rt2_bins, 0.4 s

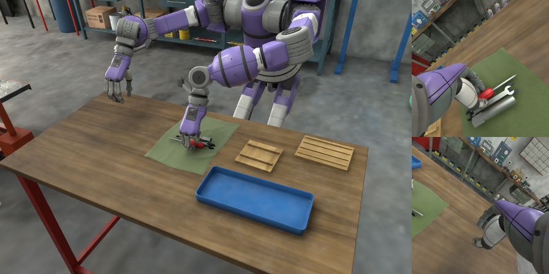R 624 -234 977, 0 0 -100, 99 14 0, 31, tips 15 24 124, 21 70 125, 4 70 125, -12 70 122. L 601 32 864, -20 -2 -98, -97 -13 21, 19, tips 15 -29 124, 23 -64 125, 7 -63 126, -10 -43 56. Base. Camera 1262 553 1510, -65 -46 -60, -55 84 -4

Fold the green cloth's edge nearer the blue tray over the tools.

0 128 128 128 128 128 128 173 128 128 128 128 128 128 128 128 128 128 128 128 128 128 128 128 128 128 168 128 132 128 128 124 128 128 123 128 128 130 134 128 128 128
